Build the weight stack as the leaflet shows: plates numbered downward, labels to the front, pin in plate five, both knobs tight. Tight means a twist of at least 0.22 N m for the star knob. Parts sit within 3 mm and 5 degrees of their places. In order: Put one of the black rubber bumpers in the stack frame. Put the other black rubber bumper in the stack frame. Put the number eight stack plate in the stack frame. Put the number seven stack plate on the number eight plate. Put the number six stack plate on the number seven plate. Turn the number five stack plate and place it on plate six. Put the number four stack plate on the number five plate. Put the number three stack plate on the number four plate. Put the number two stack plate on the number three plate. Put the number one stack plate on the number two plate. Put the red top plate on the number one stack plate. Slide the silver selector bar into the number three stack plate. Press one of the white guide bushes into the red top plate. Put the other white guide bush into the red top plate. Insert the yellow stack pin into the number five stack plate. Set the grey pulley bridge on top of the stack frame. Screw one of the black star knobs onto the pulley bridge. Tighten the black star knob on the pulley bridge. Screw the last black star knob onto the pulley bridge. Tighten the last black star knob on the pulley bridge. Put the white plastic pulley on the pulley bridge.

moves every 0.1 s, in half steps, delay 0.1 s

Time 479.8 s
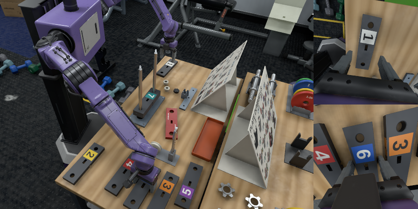C544 R500719364501600501588500453057e444619407 L529701569500600500587499451072e480602622

R500500500500500500490
R500500500500500500490
R500500500500500500490
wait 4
R500494500
R500488500
R500476500
R501460502
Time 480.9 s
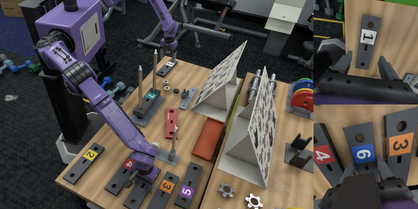C544 R499719364501600501588500453058e443618407 L529701568500600500587500451072e480602622

R499440505
R495426512
R490408519
R486400529498498501500
R482392538
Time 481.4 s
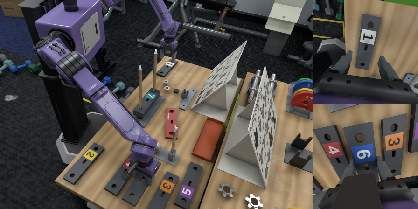C544 R499707366501600501588500453058e440610407 L529701568500600500587500451072e480602622

R477390545500496500500
R477386548500496500500
R478384550500496500500
R485388555
R493394564
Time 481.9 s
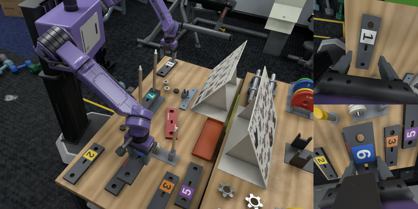C544 R494684375501600501589500455058e431591411 L529701568500600500587500451072e480602622

R505404573498498501500
R515410583
R523414588
R527418593500498500500
R529418592
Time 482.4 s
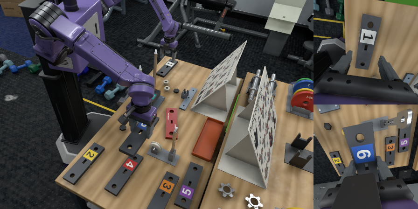C544 R496666392500600501590500456058e425577420 L529701568500600500587500451072e480602622

R531418591
R531416591
R530418593
R530418593
R530418593
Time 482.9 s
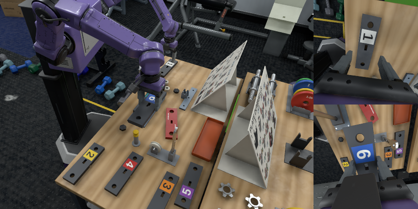C544 R503650411500600501590500456058e425570431 L529701568500600500587500451072e480602622

R528420594
R526428598
R517440603
R510452607
R500466613
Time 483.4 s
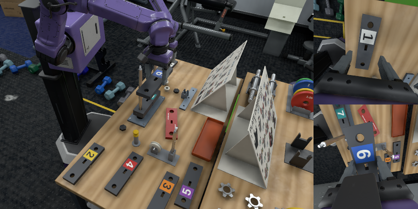C544 R508635435500600501590500456058e426565445 L529701568500600500587500451072e480602622

R493478617
R488484615
R484488613
R482490602
R482492589
